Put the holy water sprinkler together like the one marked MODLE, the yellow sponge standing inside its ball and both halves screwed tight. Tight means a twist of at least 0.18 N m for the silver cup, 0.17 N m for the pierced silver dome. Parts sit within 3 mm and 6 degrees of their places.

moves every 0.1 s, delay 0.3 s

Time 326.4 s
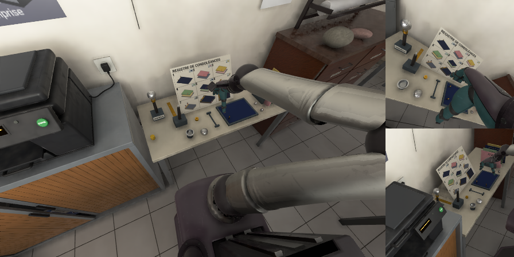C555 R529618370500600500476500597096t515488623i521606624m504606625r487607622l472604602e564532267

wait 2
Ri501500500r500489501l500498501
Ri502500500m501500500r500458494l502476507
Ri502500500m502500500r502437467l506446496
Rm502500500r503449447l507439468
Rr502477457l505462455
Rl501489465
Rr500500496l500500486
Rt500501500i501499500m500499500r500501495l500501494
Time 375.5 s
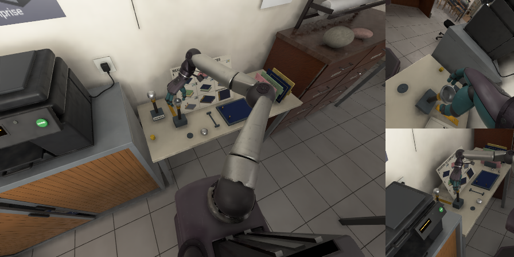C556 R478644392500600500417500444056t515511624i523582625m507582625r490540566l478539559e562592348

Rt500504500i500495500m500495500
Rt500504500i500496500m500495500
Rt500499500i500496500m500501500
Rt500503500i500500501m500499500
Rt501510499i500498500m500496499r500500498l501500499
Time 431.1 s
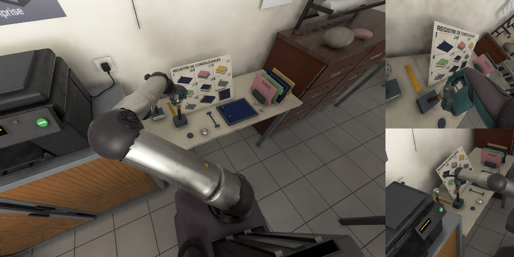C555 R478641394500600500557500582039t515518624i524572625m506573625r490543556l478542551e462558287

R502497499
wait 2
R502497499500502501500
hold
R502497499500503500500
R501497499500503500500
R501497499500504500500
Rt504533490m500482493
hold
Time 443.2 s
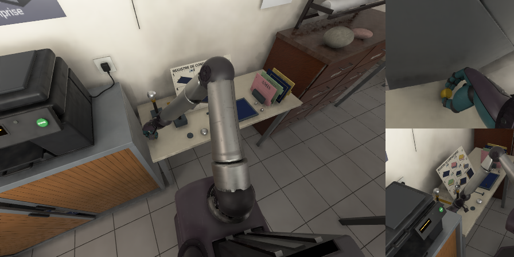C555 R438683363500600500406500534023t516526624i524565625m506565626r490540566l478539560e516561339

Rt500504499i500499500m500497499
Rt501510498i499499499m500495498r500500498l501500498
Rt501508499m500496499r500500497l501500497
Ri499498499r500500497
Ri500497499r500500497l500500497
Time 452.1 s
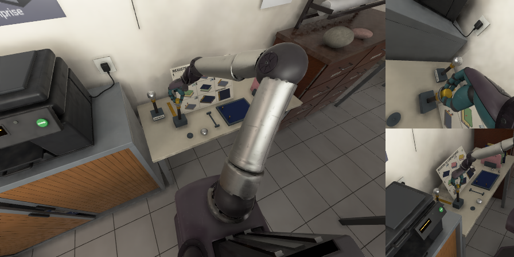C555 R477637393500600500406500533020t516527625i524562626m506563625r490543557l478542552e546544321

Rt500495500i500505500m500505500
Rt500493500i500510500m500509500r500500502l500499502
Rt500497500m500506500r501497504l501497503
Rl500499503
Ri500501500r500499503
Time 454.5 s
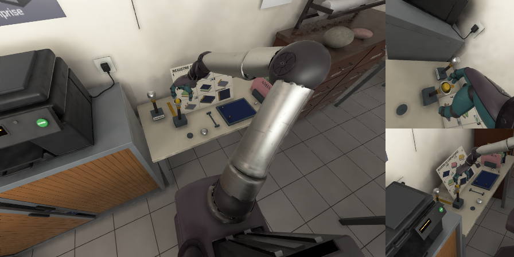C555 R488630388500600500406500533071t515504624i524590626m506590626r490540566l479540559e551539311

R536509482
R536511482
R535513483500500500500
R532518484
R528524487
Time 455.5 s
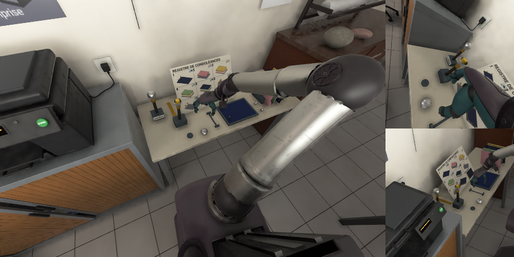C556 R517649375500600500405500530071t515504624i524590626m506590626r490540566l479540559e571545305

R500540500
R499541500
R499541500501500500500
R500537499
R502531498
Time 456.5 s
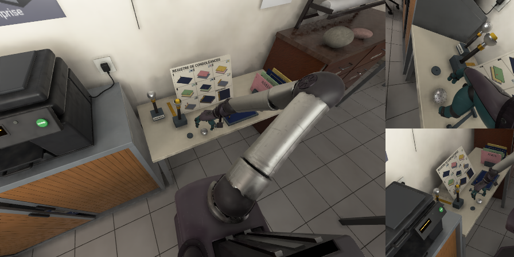C556 R518681375500600500405500530071t515504624i524590626m506590626r490540566l479540559e580564322

hold
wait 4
R499499500
Re495497502
hold
hold
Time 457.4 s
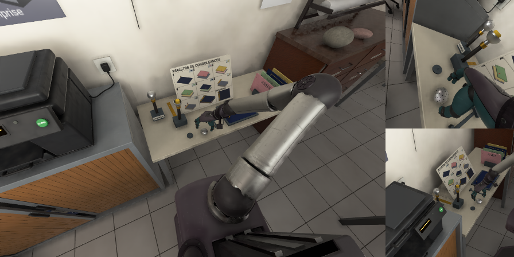C556 R518682375500600501405500530071t515504624i524590626m506590626r490540566l479540559e581565322

hold
hold
R500501499
R500503499
R500505498
R500506498
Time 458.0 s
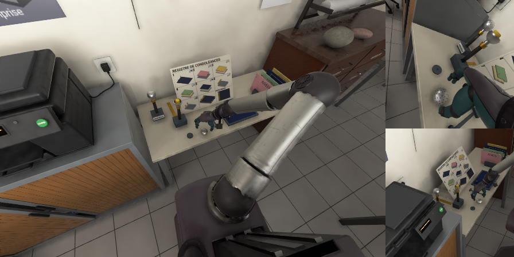C556 R518682375500600501405500530071t515504624i524590626m506590626r490540566l479540559e580564323

R500507498
R499506499
R499506499
R500506499
R500506499
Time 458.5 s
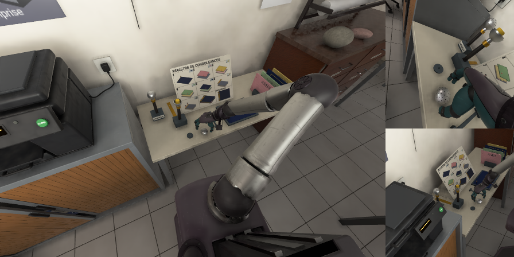C556 R518685375500600500405500530071t515504624i524590626m506590626r490540566l479540559e580567324

R500506500
R500506500
R500505500
R500504499
R500503499
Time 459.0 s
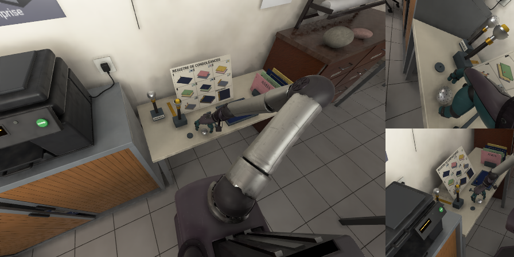C556 R518688375500600500405500530071t515504624i524590626m506590626r490540566l479540559e581569326

R500502499
R500502499
hold
R500501500
R500501500
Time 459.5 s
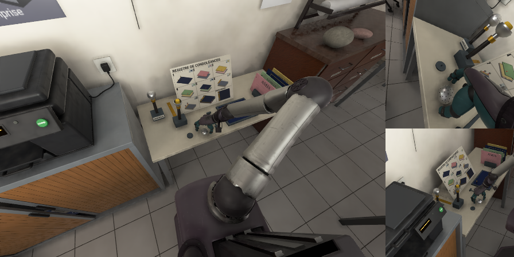C556 R518689375500600500405500530071t515504624i524590626m506590626r490540566l479540559e581570326

hold
R500501499
R500501499
R500502499
hold
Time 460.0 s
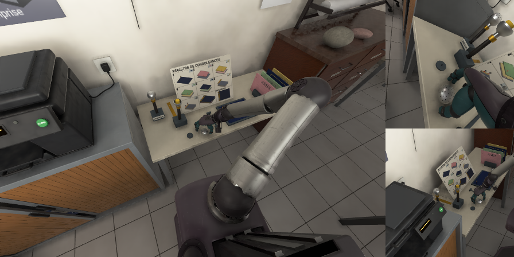C556 R518690375500600501405500530071t515504624i524590626m506590626r490540566l479540559e581571327

R500501499
hold
R500501499
hold
R500499499m501500500
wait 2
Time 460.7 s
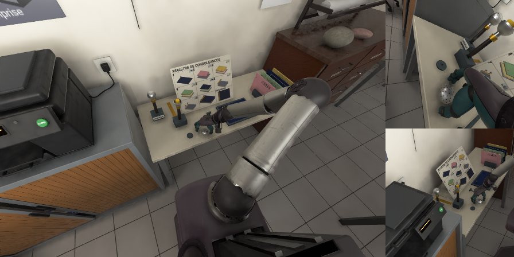C556 R518691375499600501405499530071t515504624i524590626m506590625r490540566l479540559e582572327

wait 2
Rm499500500
Rt500505500i500498499m499496500
Rt500506500i500497499m500495500
Rt500506500i500496500m500495500
Rt500505500i500494500m500495500
Rt500505500i500494500m500495500
Rt500504500i500495500m500495500
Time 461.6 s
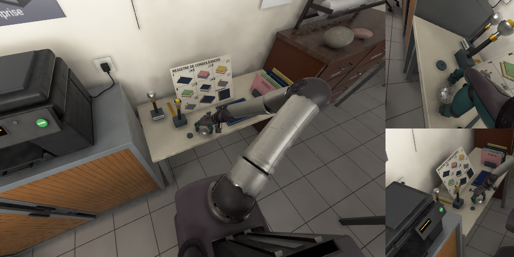C556 R518691375500600501405500530063t515508624i524587625m506586625r490540566l479540559e582571327

Rt500504500i500495500m500495500
Rt500504500i500495500m500495500
Rt500504500i500495500m500495500
Rt500504500i500495500m500495500
Rt500499500i500495500m500499500
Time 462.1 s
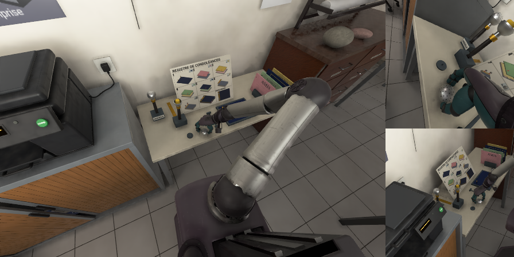C556 R518691375500600501405500530049t515514624i524579625m506579625r490540566l479540559e582571327

Rt500501500i499500500m500499499
Rt501508499i499498500m500497499r500500499l500500499
Rt501515498i499496499m500493498r500500497l500500497
Rt501517497i499493499m500492498
Rr500500497
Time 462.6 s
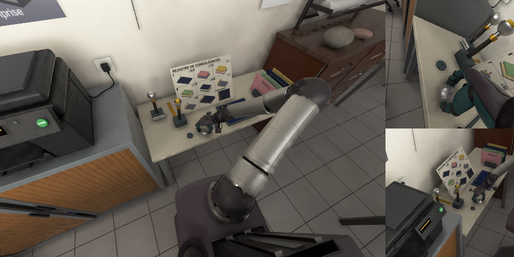C556 R518691375500600501405500530044t515516624i524575625m506575625r490540566l479540559e582571327

Rt501516498i499492499m500491498r500500497l501501498
Rl501501498
Rr500500497l500501498
hold
Rt500516497r500500497l500500498
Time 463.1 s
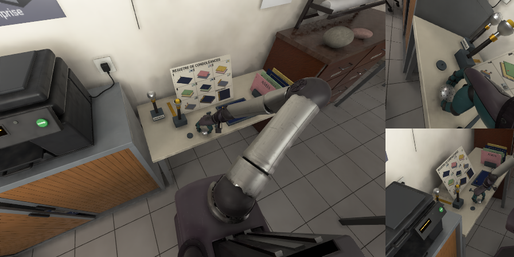C556 R518691375500600501405500530042t515518624i523574625m506575625r491540561l479540555e582571327

hold
Ri500493499r499501498l500501498
hold
hold
Rr500502499l500500499
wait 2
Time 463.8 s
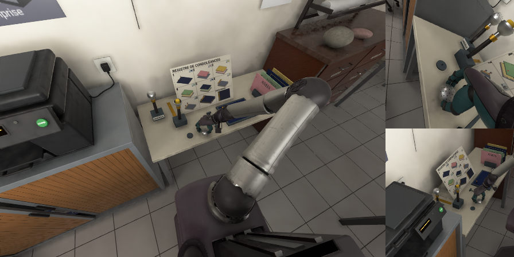C556 R518691375500600501405500530041t515518624i524574625m506575625r490542557l478542551e582571327

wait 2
R500498499
R500497499
R500495499
R500494499
R500492499
R500492499
R500493499
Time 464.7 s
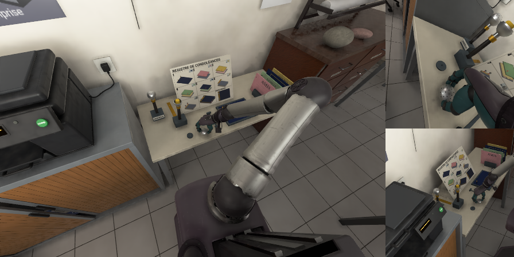C556 R518689375500600501405500530040t515519624i524573625m506574625r490542556l478542551e581570326

hold
hold
hold
hold
hold
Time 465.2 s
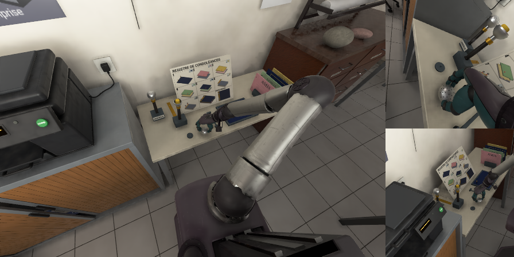C556 R518687375500600501405500530040t515519624i524573625m506574625r490542556l478542551e581569325

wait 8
R500496499500499499500
R500492499500498499500
R499487499500496499500t502515497r500501499
R499482498500495500500
R500477499500493500500
R501473499500492500500
R501471499500491499500
R500470499500492499500
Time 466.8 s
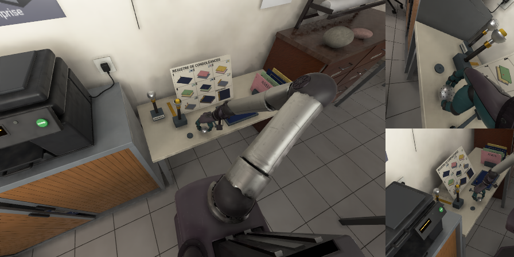C556 R518683375501600500403500525040t515519624i524573625m506574625r490543556l478542551e579564323

R499470499500492499500
R499469499500492500500
R500469499500491500500
R500468499501491500500
R500469499500491499500
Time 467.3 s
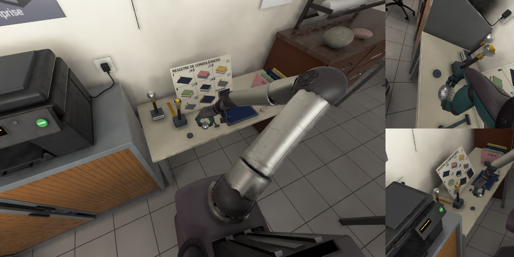C556 R518670375502600501401501513039t515519624i524573625m506574625r490543556l478542551e576557318

R499469500500492499500
R498469501500492499500
R496470501500492499500
R493471502500491499500
R490473503500491500500
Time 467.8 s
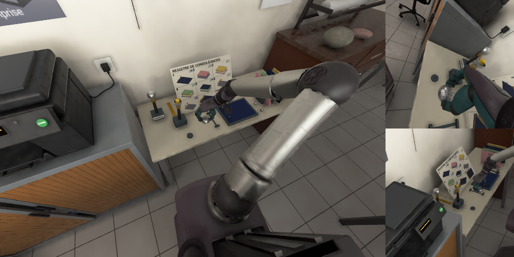C556 R517656375502600502400502499039t515519624i524573625m506574625r490543556l478542551e573551313

R486474505500491500500
R483475506500492500500
R479479508500492499500
R476482510500492499500
R475486511500491499500
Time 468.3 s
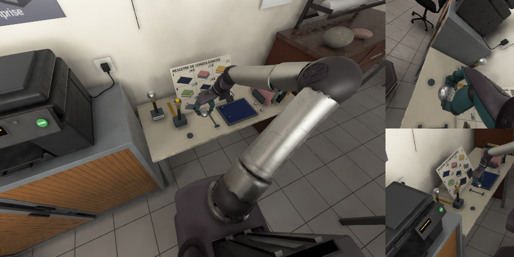C556 R513644377503600502401503486039t515519624i524573625m506574625r490543556l478542551e569548312

R476487511501491500500
R476487511501492500500
R476487512501492500500
R475488512500492499500
R475489512500491499500
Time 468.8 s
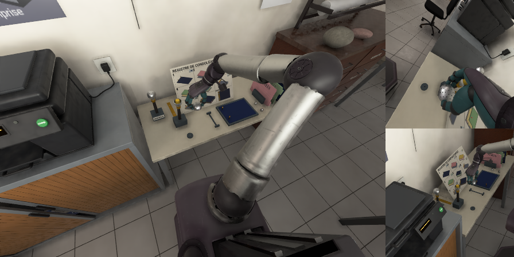C556 R503637381503600503404504473039t515519624i524573625m506574625r490543556l478542551e564550319

R475489511500491499500t500514497
R475489510501492499500
R474492510501492500500
R473495511501492500500
R473501512500491500500
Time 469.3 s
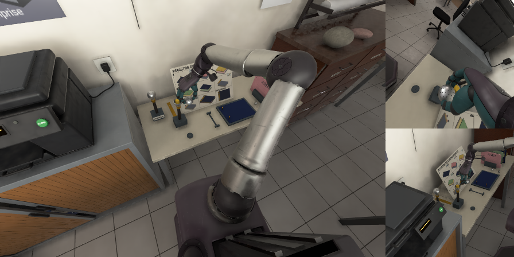C556 R492632386504600504408505461039t515519624i524573625m506574625r490543556l478542551e556554327

R474505511500492499500
R480511508500492499500
R487514504501494499500
R494514501501495500500
R498511499501496500500
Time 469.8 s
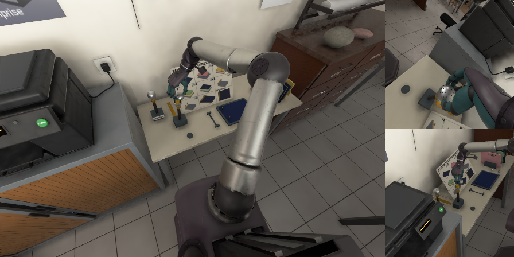C555 R478628392504600505413506452039t515519624i524573625m506574625r490543556l478542551e545557335

R500507499
R501503499
R501500499
hold
hold
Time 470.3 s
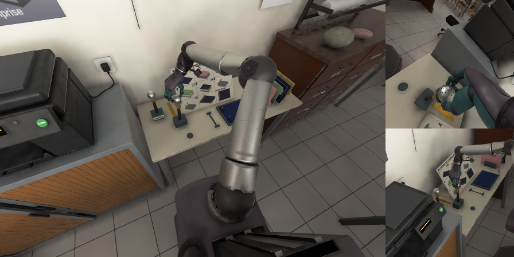C555 R476634393505600506416507446039t515519624i524573625m506574625r490543556l478542551e543560337

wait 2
R502500499
R503501500
R504502500
R504502500
R503501499
R503501499
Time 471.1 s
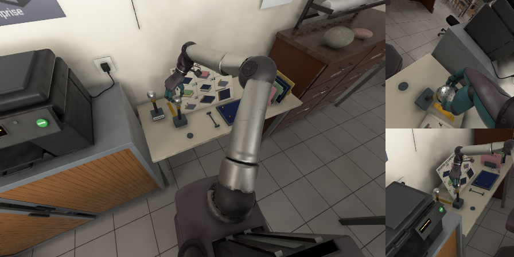C555 R476634393505600506416507446039t515519624i524573625m506574625r490543556l478542551e544560337

hold
hold
hold
hold
R500500499
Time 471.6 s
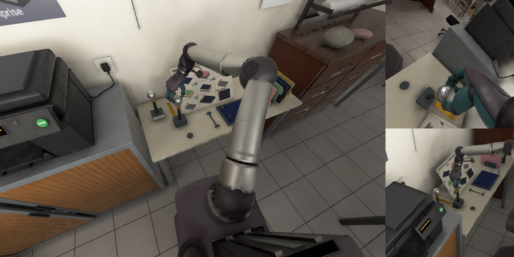C555 R477635393505600506416507446039t515519624i524573625m506574625r490543556l478542551e544560337

R500502500
hold
R500502499
R499502498
hold
R500501499
hold
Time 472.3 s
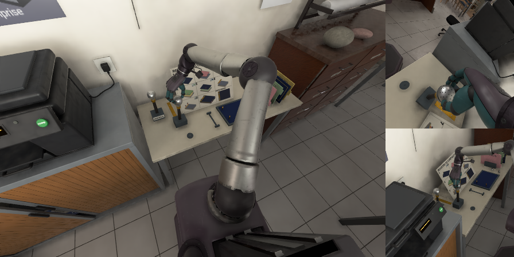C555 R477636393505600506416507446039t515519624i524573625m506574625r490543556l478542551e544560338

R501501500
R501501499
R501501499
R501501499
hold
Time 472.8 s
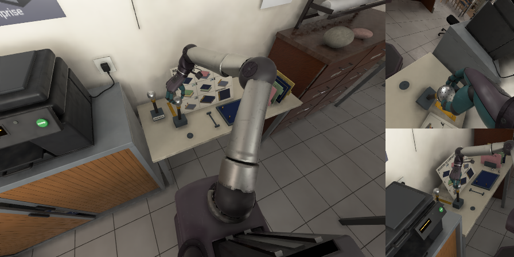C555 R477637393505600506416507446039t515519624i524573625m506574625r490543556l478542551e544561338

hold
R500501499
hold
R501499499
hold
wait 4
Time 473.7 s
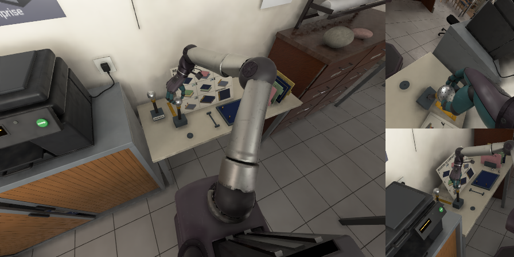C555 R477637393505600506416507446039t515519624i524573625m506574625r490543556l478542551e544561338

R500499499500501500500
R500500500500508500500
R499500500500516500500
R500500500500522500500
R500500499500524500500
R500500500500525500500
R500500500500524500500
R501500500500524500500
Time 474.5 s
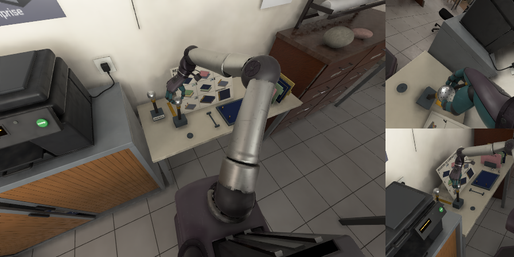C555 R477637393506600504407507463039t514519624i524573625m506574625r490543556l478542551e546557334

R501500500500524501500
R500500500501524501500t502514498i499493499m499492499
R500499500501524500500
R500499500500524500500
R500500500500524500500
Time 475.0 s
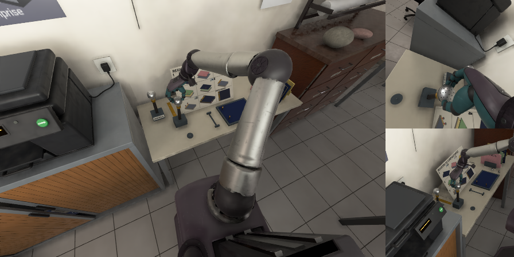C555 R477637394507600502400507500039t514519624i524573625m506574625r490543556l478542551e546550328

R501500500500524500500
R501500500501524500500
R501500500500524500500
R501500500500524500500
R501500500500524500500
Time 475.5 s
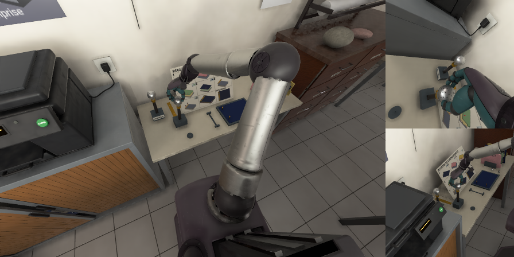C555 R477637394507600499407507536039t515519624i524572626m506574626r490543556l478542551e541542320

R501500500500524500500
R501500500501524500500
R501500499501524499500
R501500499500524499500
R501499500500524500500
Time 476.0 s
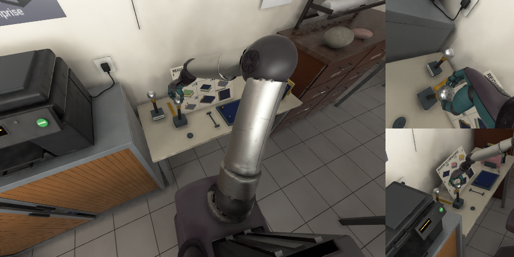C555 R477637394506600496426507567039t515519624i524572626m506574626r490543556l478542551e532537313

R501500500500524500500
R501500500500524500500
R501500500500524500500
R501500500500524500500
R502500500500524499500
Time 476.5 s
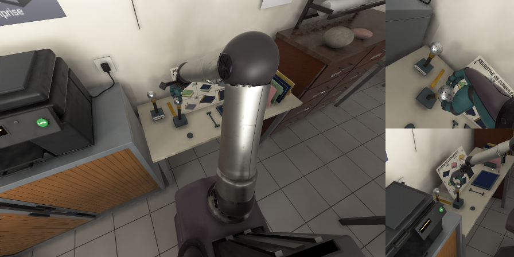C555 R478637394505600494456507589039t515519624i524572626m506574626r490543556l478542551e518533307

R502500499500524499500
R502500499500524499500
R502500500501525500500
R502500500500525500500
R502500500500524500500
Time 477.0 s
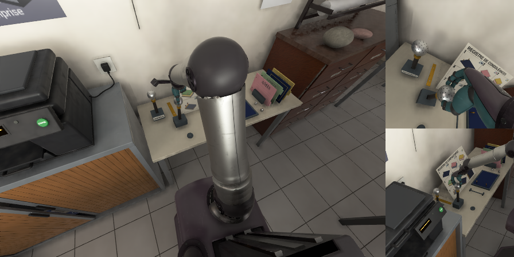C555 R478637394503600492491508599039t515519624i524572625m506574626r490543556l478542551e504534301

R502500499500524499500
R502500499500524499500
R501500499500524500500
R502500500500524500500
R502500499500524500500
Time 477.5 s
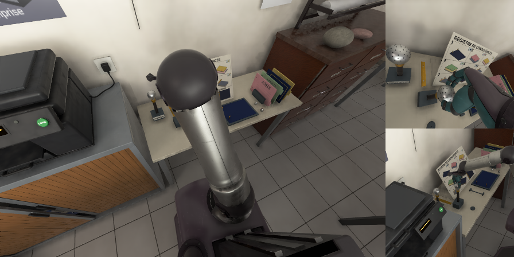C555 R478637394500600492528508596039t515519624i524572625m506574626r490543556l478542551e493537298

R502501499500524500500
R502500499500524500500
R502500499500524500500
R502500499500524499500
R501500499500524500500
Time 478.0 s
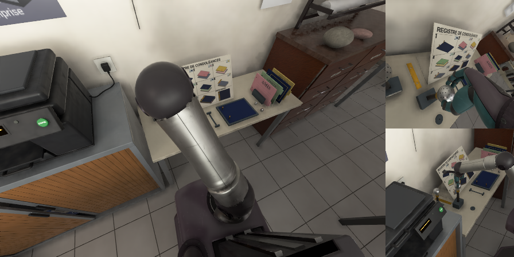C555 R479637394497600493561508579039t515519624i524572625m506574626r490543556l478542551e484542298

R501500499500524500500
R502501499500524500500
R502500499499524500500
R502500499499524500500
R502500499500524500500
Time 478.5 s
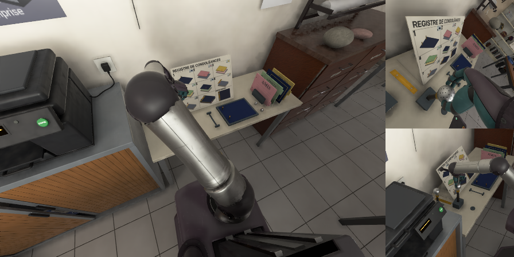C555 R479637394495600495585507551039t515519624i524572625m506574626r490543556l478542551e477548301

R502500499500524500500
R502500498500524500500
R502500499500524500500
R502500498500524500500
R501500499500523500500
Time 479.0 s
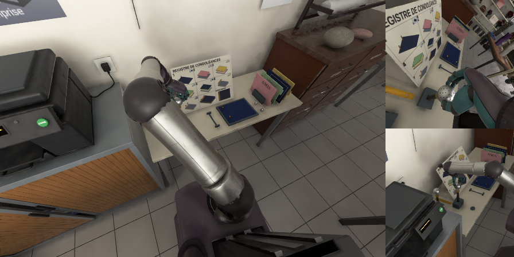C555 R479637394493600497598507517039t515519624i524572625m506574626r490543556l478542551e474555307

R501500499499516501500
hold
R502500499
R501500499500500500500
hold
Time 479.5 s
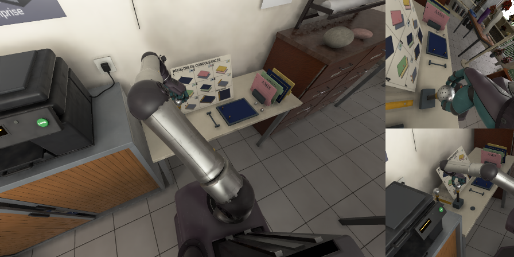C555 R479637393493600499599507485039t515519624i524572625m506574626r490543556l478542551e473560312

R501500499t502511498i499496499m500494498
Rt501504500i500498500m500498500
Rt500499500i500501500m500501500
Rt500497500i500503500m500503500
Rt500495500i500505500m500505500
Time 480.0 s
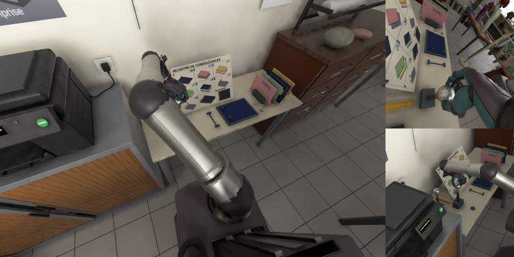C555 R479637393493600499599507484039t515518624i524572625m506574626r490543556l478542551e473560312

Rt500487500i500515500m500514500r500498504l500499504
Ri500512500m500511500l500499503
Rt500494500m500507499r500498507l501498506
Rt501500500r500500504l500500503
Rt500502500r500500502l500500503
Rm501500500r500500502l500500502
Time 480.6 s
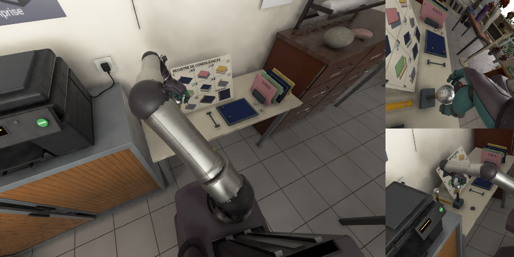C555 R479637393493600498599507484066t515505624i524586626m506587626r490541559l478541554e473560312

hold
Rr500500502
Rr500500502l501500501
hold
Rr500499501
Rl500499501
hold
R502500499
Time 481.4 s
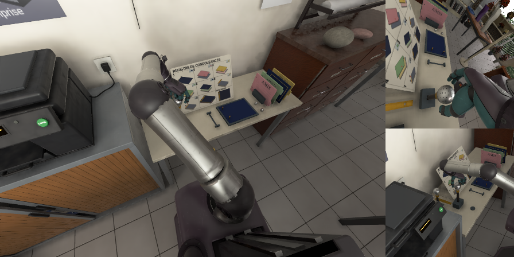C555 R479637393493600498599507484065t515507624i524587626m507587625r490540566l479539560e473560312

hold
hold
R502499500
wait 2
R501499499
R500499499501500498500
R499499499501500494500
